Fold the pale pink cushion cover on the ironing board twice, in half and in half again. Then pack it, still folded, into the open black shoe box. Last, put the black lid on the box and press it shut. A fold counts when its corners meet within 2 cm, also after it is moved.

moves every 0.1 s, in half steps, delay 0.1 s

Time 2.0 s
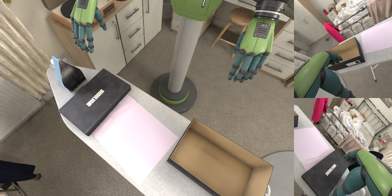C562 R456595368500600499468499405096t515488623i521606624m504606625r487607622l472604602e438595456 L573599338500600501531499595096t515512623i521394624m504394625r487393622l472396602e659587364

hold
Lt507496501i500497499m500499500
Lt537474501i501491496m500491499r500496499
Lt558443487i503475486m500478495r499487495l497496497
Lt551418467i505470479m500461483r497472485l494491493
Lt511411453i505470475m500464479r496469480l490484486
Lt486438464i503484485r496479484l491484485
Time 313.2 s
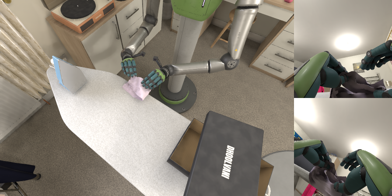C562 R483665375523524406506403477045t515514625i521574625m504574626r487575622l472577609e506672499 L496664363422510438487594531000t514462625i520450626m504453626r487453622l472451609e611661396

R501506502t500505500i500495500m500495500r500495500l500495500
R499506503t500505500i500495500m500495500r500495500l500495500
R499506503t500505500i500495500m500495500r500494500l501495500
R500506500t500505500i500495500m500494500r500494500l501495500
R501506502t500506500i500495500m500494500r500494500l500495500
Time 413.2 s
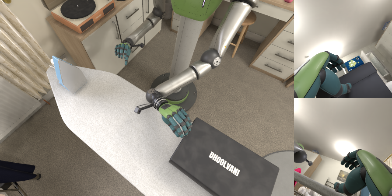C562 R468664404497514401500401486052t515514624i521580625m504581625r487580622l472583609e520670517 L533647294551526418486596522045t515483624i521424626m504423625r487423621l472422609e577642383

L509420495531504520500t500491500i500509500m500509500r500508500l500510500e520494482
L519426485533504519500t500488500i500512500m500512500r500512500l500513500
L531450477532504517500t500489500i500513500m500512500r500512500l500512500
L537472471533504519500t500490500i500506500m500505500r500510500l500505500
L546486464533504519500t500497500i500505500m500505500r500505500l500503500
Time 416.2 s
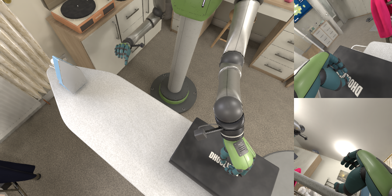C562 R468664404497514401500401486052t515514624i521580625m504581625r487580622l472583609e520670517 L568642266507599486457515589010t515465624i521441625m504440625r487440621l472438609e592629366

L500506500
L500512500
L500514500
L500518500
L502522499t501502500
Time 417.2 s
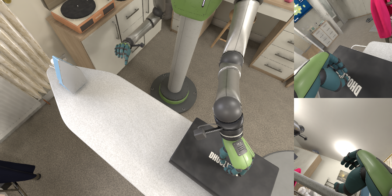C562 R468664404497514401500401486052t515514624i521580625m504581625r487580622l472583609e520670517 L568643266506599486457516589009t514464623i521441625m504440625r487440621l472438609e592630366

Lt502504502
Lt503504502
L502520499t503508501i500497500m500497500r500497500l500497500
L503496501t503515501i500491500m500492500r500491500l500492500
L500466504t503510501i500498500m500498500r500498500l500498500
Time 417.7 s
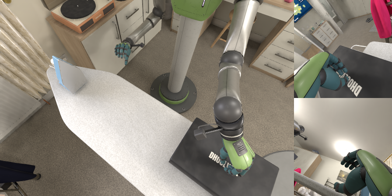C562 R468664404497514401500401486052t515514624i521580625m504581625r487580622l472583609e520670517 L568643266506599486457515589009t514464624i521440625m504440625r487440621l472437609e592630366

L491432521t501512501i500495500m500495500r500495500l500495500
L482418539496502497500t499507500i500492501m500492500r500492500l500492500
L476440556487504493500t498510499i500485500m500487500r501490500l501488500
L468466572475504488500t498513499i500483500m500483500r501485500l500485500
L461480587470506487500i500487500m500486500r500487500l500487500e512566543
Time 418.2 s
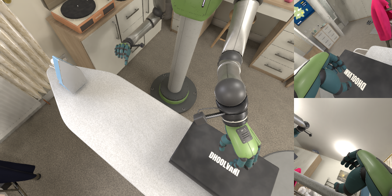C562 R468664404497514401500401486052t515514624i521580625m504581625r487580622l472583609e520670517 L565629274508598482458520589038t516481625i521428626m504428625r487428621l473425609e590630367

L456480596473506487500r500490500e511558542
L454480600473506487500t500503500i500497500m500497500
L454480600473506487500r500498500
L457482593475506488500
L463484579481504490500
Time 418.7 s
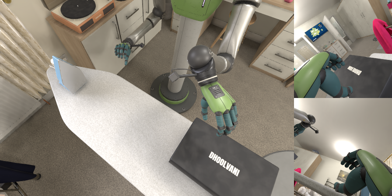C562 R468664404497514401500401486052t515514624i521580625m504581625r487580622l472583609e520670517 L554622298517588455467548581062t515492624i521415626m504415625r488415622l473412609e592645379

L470488566484502491500
L476490552486502494500
L486496528492502498500
hold
hold
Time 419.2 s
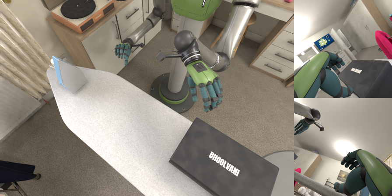C562 R468664404497514401500401486052t515514624i521580625m504581625r487580622l472583609e520670517 L547618313521579442473561574063t515492624i521415626m504415625r488414622l473412609e591650384

L500500500
hold
hold
hold
hold
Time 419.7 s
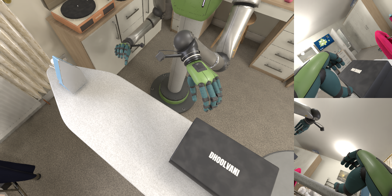C562 R468664404497514401500401486052t515514624i521580625m504581625r487580622l472583609e520670517 L547618313521579443473561574063t515492624i521415626m504415625r488414622l473412609e591650384

hold
hold
hold
hold
hold
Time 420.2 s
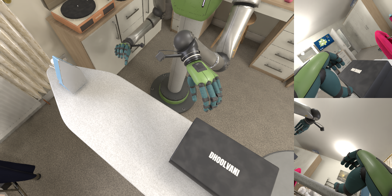C562 R468664404497514401500401486052t515514624i521580625m504581625r487580622l472583609e520670517 L547618313521579443473561574063t515492624i521415626m504415625r488414622l473412609e591650384

hold
hold
hold
hold
hold
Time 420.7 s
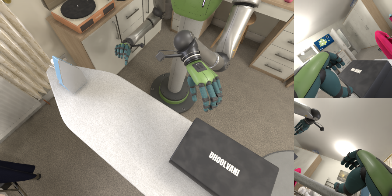C562 R468664404497514401500401486052t515514624i521580625m504581625r487580622l472583609e520670517 L547618313521579443473561574063t515492624i521415626m504415625r488414622l473412609e591650384

done
